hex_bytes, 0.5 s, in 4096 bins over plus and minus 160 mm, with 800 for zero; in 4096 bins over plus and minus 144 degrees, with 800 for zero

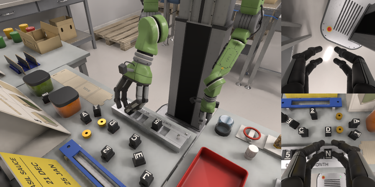R -57 411 435, -35 85 -40, -77 -2 63, 15, tips 18 -16 146, 18 16 147, -18 17 147, -18 -17 147. L 317 740 666, 0 100 0, 30 0 95, 30, tips 18 23 147, 18 -23 146, -18 -23 146, -18 23 146. Base. Camera 1317, -2 64 77, 100 3 0

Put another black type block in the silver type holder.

800800800800800800C0680079B8008008687FE8008AD80480074D810800800800800800800C20800800800800800800800800800800800800800800800
